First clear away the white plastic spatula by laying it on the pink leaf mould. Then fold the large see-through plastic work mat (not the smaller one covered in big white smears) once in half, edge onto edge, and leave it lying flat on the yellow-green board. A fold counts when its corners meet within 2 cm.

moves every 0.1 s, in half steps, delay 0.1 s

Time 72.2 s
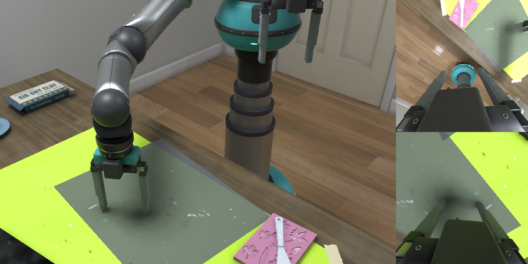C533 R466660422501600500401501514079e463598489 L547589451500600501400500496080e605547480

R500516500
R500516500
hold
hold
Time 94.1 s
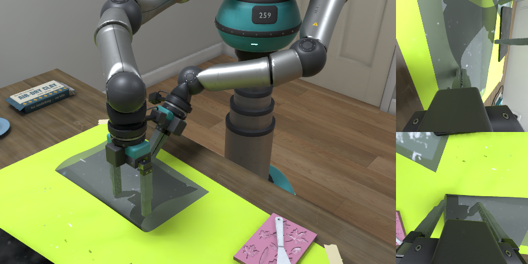C533 R470651415495600495428500569079e461579484 L471659453452571448451429449001e566603488

R490542494
R491538496
R494532496
R496528497
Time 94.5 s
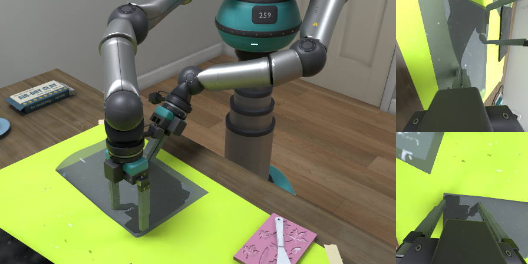C533 R469659414496600495428500569079e465583483 L471659453452571448451429449001e566603488

R496526497
R496524497
R496526497
hold
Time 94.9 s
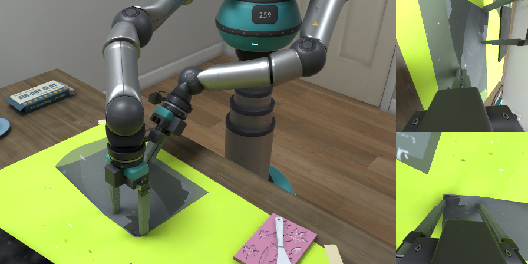C533 R469661414495600495428500569079e467585482 L471659453451570448451429449001e566603488

hold
R495512498
R496494500
R493464504498500496500e470474512
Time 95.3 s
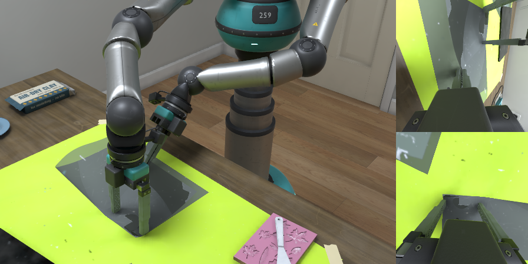C533 R469661414494600495428499569079e467585482 L471659453451571448451429449001e566603488

R487440513498504496500e457460517
R472442534499512489500
R457460557501522484500
R446474571499528480500
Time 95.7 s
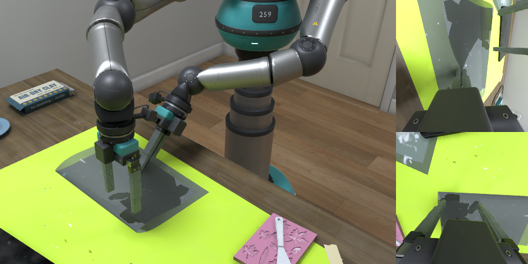C533 R464650420499600495433503574079e457579487 L471659453451571448451429449001e566603488

R442486576500530478500
R440492577502530477500
R442492576503530479500
R442492576501530479500
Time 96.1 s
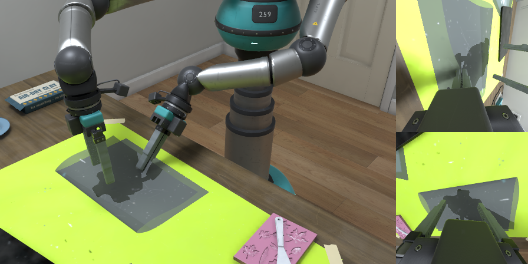C533 R452646438513599494453512587079e440577505 L471659453452571448451429449001e566603488

R440492577501532479500
R439492575501532479500
R441492574500530478500
R443494573500530478500
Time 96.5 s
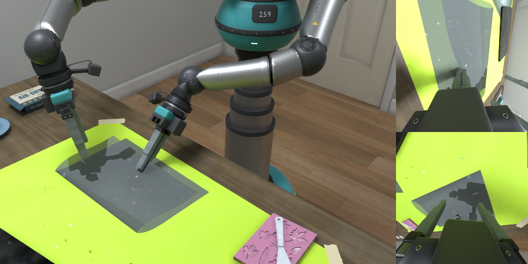C533 R440644455527596489477518596079e431574525 L471659453452571448451429449001e566603488

R445494570501530479500
R457500562503530479500
R469506551503530479500
R483510538501530479500 L504522498
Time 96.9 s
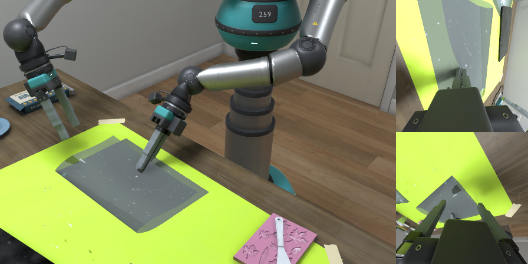C533 R429643471540590481507518598079e428570543 L471659453452571448451429449001e566603488

R495514530501532479500e498498537 L504512498
R506518521501532479500e498500532 L504498498503500496500
R512520516501530479500e502498526 L503484496500500500500
R516520514500530478500 L498472496
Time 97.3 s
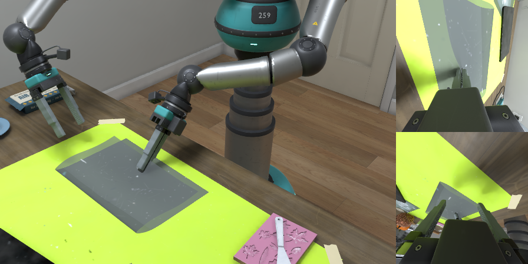C533 R430646476547583470533515593079e428569550 L472658452452572449451430448001e566602487

R517522516500530478500 L496468497497498504500
R515522517499530480500 L495462494
R516522514499530480500 L493460490495500503500
R513520513501530479500 L490458489496500504500
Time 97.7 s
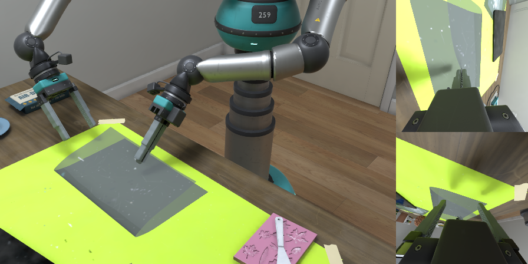C533 R433650479551576460553509584079e428569554 L471651451451570448452428449001e567600486

R511518513500528482500e502506521 L488460488496500504500
R510514511500520487500e502508521 L488468490496500504500
R508510507500512491500e501508515 L492476493
Re501506506 L496486496
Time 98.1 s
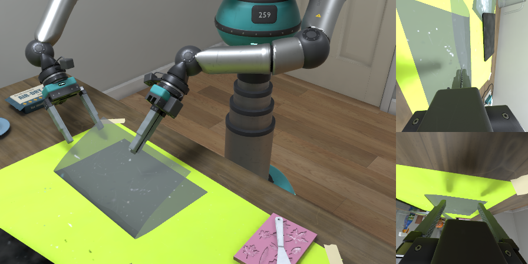C533 R436654482552570451568501573079e429570558 L469643449449566445455425452001e566596485

hold
hold
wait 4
L503502501
hold
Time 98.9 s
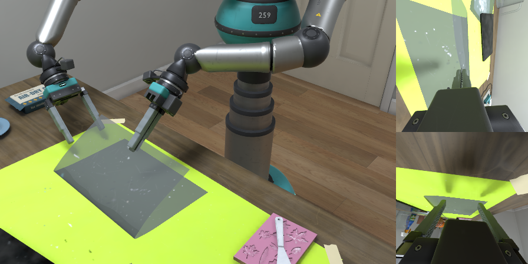C533 R436654482552569450569500573079e429570559 L468642449449566445455425452001e566596484

hold
hold
R508500489
R515502477500502500500e499510494 Le500498500
R524504463e497512486
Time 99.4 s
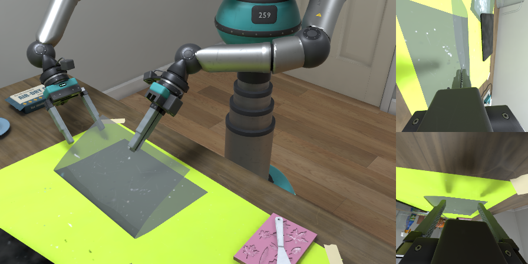C533 R437654481552569450569500573079e429570558 L469642449449566445455425452001e566596484

R531504455
R530516461
R522526473
R511528486499502498500
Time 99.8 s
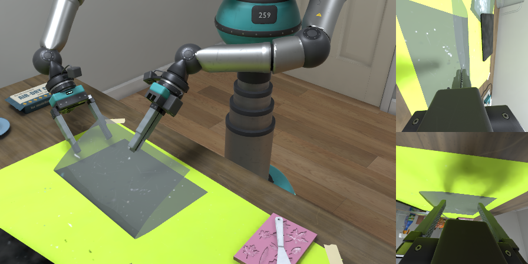C533 R443656473552570450569500572079e428572553 L469642449449566445455425452001e566596484

R505524493 L501500502
R501520497500500500500 L508506507500502500500
R499520503 L516512514
R499522503502500504500 L521520521502502499500
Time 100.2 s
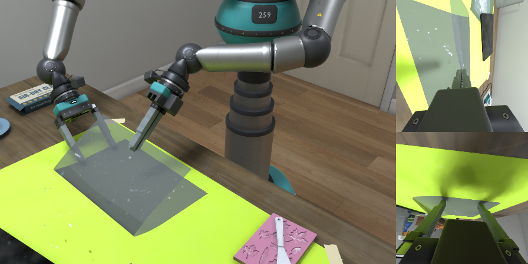C533 R445660470553568450570499572079e428574548 L470643450448566445454425452001e568597484

L524526526
L523532524503502496500
L521538521506502495500
L516540514506502495500
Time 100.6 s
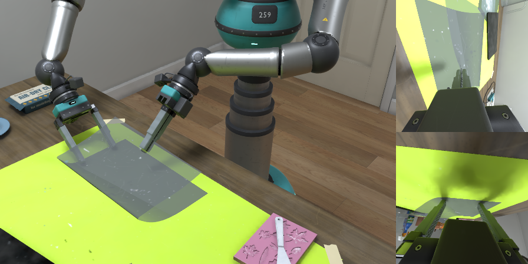C533 R445660470554568450570498572079e428574548 L474647455449567446453426452001e572599484

L512540512506500495500
L509538509506500495500
L504532504504500496500
L503526501
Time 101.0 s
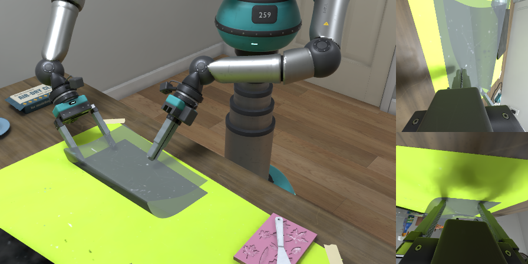C533 R445660470554568450570498572079e428574548 L478656458451571450450430449001e573603485

L500524500
L502522499
L501522502503500496500
hold
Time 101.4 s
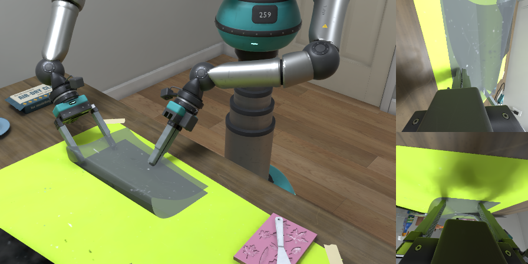C533 R445660470554568450570498572079e428574548 L478659458451571450450429450001e573604486

L500524500
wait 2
R497510504
R493500508
R478488520499496507500
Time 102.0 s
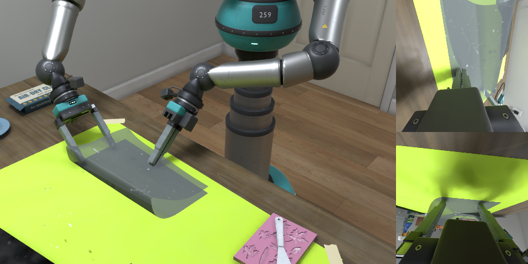C533 R445660471553569450570499572079e428574549 L478659458451571450450429450001e573604486

R467474528498490510500 L503524501
R461468530500482513500
R462466528502474517500
R471470514501470520500
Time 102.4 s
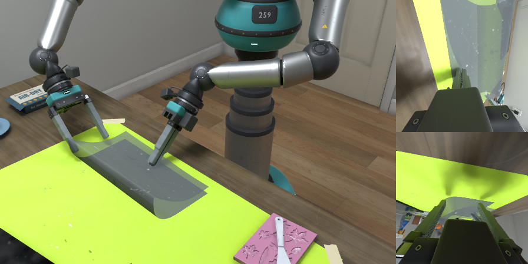C533 R439655476552572454564504577079e428572554 L478659458451571449450429450001e573604486

R480474501501470520500
R485476492501470520500
R487474491499470521500
R487474493499468521500
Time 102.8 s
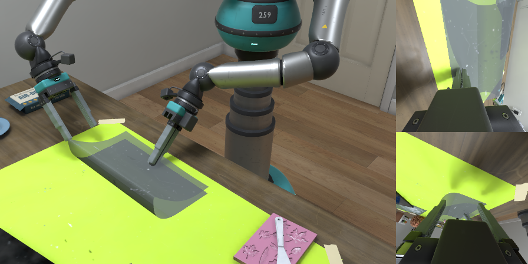C533 R434649478550580465543512589079e428570553 L478659458451571449450429450001e573604486

R487476493501468520500
R487476491501470520500
R488476488499470521500
R494480483499470521500
